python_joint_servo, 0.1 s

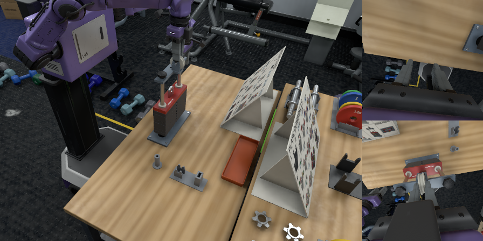R joints 142 -6 39 58 14 -106 69, 545 -13 1119, 0 0 -100, 0 -100 0, 15. L joints 93 70 85 119 -55 -107 -97, 438 278 891, 0 0 -100, 0 -100 0, 47. Torso joints 689. Base. Camera 923 -804 1631, -29 66 -69, 90 44 5
right.servo_j([2.470, -0.097, 0.679, 1.017, 0.243, -1.849, 1.205])
right.gripper.move(0.015)
left.servo_j([1.631, 1.226, 1.492, 2.074, -0.966, -1.871, -1.699])
left.gripper.move(0.047)
torso.move(0.689)
base.move(0.000, 0.000, 0.000)

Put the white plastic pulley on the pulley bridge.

right.servo_j([2.466, -0.098, 0.679, 1.011, 0.250, -1.858, 1.208])
right.gripper.move(0.038)
left.servo_j([1.633, 1.226, 1.492, 2.074, -0.964, -1.873, -1.698])
